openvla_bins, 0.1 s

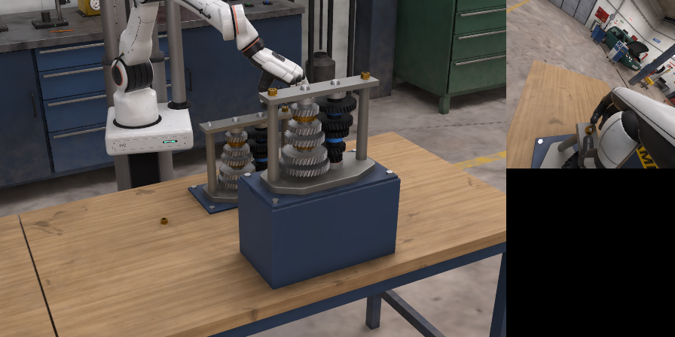R 90 -159 1875, 3 90 42, 99 4 -16, 15, tips 25 41 155, 24 93 157, 9 62 105, -14 58 94, -30 56 84. Base. Camera 1676, -2 -90 -43

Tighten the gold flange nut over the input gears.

128 128 128 128 128 128 21 128 128 128 128 127 128 128 128 128 128 128 128 128 128 128 128 128 128
